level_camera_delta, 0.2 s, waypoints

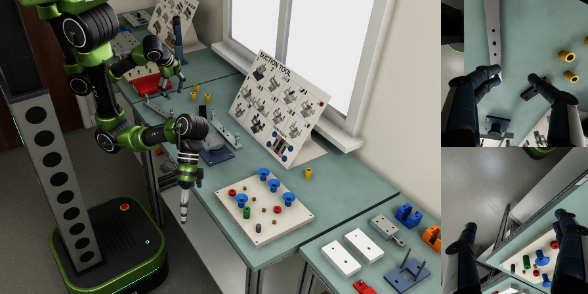R -97 886 832, 0 100 0, 19 0 98, 126, tips 0 -75 146, 12 74 147, -12 74 147. L -204 869 1430, 0 100 0, 74 0 67, 45, tips 0 31 145, 12 -31 146, -12 -31 146. Base. Camera 970, 0 63 78, 100 1 0

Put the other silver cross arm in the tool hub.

R501500500499502500500 L491514511501499501500t500500500i500500500m500500500 B501501500
